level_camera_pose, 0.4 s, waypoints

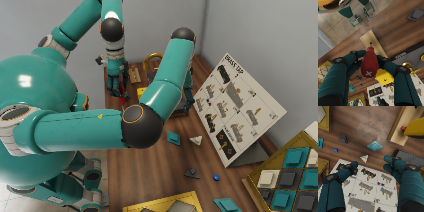R 64 470 561, 0 100 0, -57 0 82, 59, tips 0 -39 146, 12 37 146, -12 37 146. L -155 459 623, -2 100 -2, 39 3 92, 17, tips 0 18 145, 12 -18 146, -12 -16 146. Base. Camera 692, -1 65 76, 100 2 0
R516617390500600500443500582059t500500500i500500500m500500500 L461615406498600498539503592017t500500500i500500500m500500500 B500500500

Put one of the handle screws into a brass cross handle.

L461616405498600498539503592003t500476489i500524490m500518492
